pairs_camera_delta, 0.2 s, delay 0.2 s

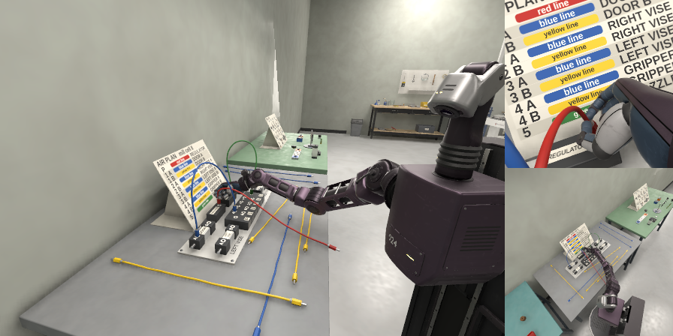R -151 129 1069, -61 69 -39, -70 -24 67, 0, tips 15 30 90, 16 44 92, 5 38 53, -9 36 47, -18 35 43. Base. Camera 541, 2 -95 -31

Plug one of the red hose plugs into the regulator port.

position x=+3 y=+3 z=+7 rotation rx=+0.3 ry=+0.3 rz=+0.1 thumb thumb_x=+4 thumb_y=+23 thumb_z=-16 index index_x=+6 index_y=-22 index_z=-19 middle middle_x=+0 middle_y=+0 middle_z=+0 ring ring_x=+0 ring_y=+0 ring_z=+0 little little_x=+1 little_y=-1 little_z=+1
